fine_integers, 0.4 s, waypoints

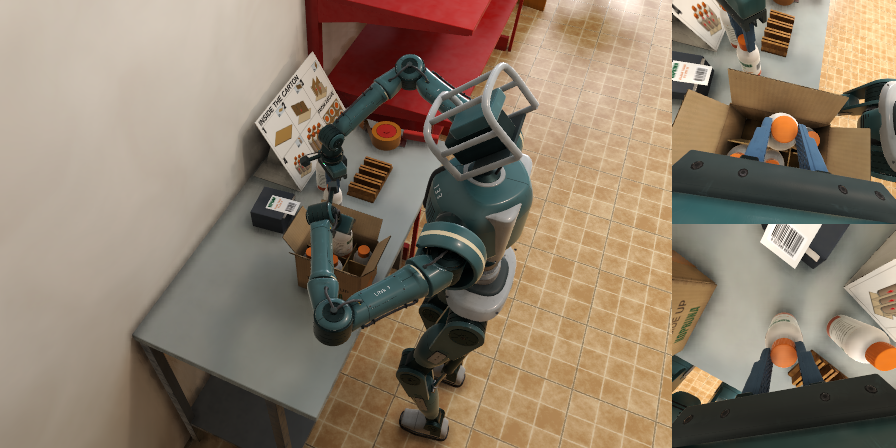R 486 -109 1003, 0 0 -100, 77 -64 0, 32. L 370 99 1101, -2 -57 -82, -100 3 0, 33. Base. Camera -48 1089 2432, 25 -58 -78, -92 -39 -1
48606,-10854,100283,-28395,-13392,8,3201,36953,9937,110091,18436,-18903,5779,3327,0,0,0

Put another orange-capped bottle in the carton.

48598,-10851,100283,-28403,-13393,-10,1137,36956,9985,109084,18432,-18889,5789,2375,-5,23,0
